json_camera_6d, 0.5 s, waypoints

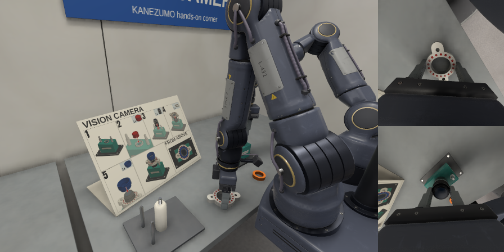R 219 27 821, -3 91 41, 100 2 3, 43. L 116 234 646, -3 91 41, -13 40 -91, 73. Base. Camera 486, 3 -91 -40
{"right": {"position": [0.219, 0.027, 0.821], "rotation": [-0.024, -0.406, 0.914, 0.999, 0.015, 0.033], "gripper": 0.043}, "left": {"position": [0.116, 0.234, 0.646], "rotation": [0.991, 0.076, -0.108, -0.129, 0.401, -0.907], "gripper": 0.073}, "base": [0.000, 0.000, 0.000]}

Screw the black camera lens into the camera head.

{"right": {"position": [0.219, 0.026, 0.821], "rotation": [0.868, -0.177, 0.463, 0.495, 0.363, -0.789], "gripper": 0.038}, "left": {"position": [0.117, 0.234, 0.646], "rotation": [0.992, 0.073, -0.107, -0.128, 0.398, -0.909], "gripper": 0.063}, "base": [0.000, 0.000, 0.001]}
